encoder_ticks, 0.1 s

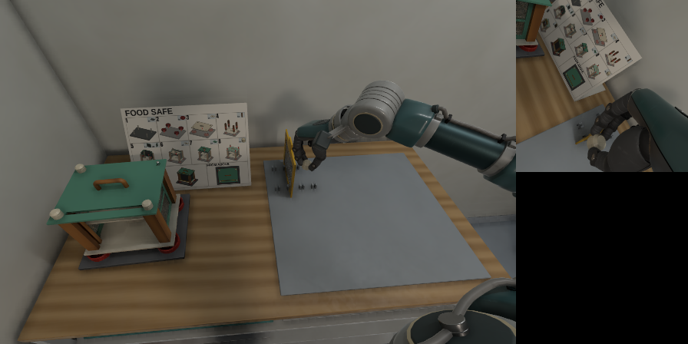R joints 33 84 -30 121 74 -60 21, 473 -302 296, 0 -1 -100, 96 27 0, 14, tips 15 30 124, 24 58 125, 6 60 126, -10 43 56, -22 41 51. Torso joints 846. Base. Head -22 47. Camera 126 -35 717, 63 -25 -73, -37 -93 0
2421,3001,1703,3426,2885,1364,2291,14,15,30,124,24,58,125,6,60,126,-10,43,56,-22,41,51,846,0,0,2048,1798,2584

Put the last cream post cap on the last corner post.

2420,3002,1703,3425,2887,1366,2290,0,15,38,122,23,56,125,6,54,123,-11,42,57,-21,41,52,846,17,54,2045,1798,2584
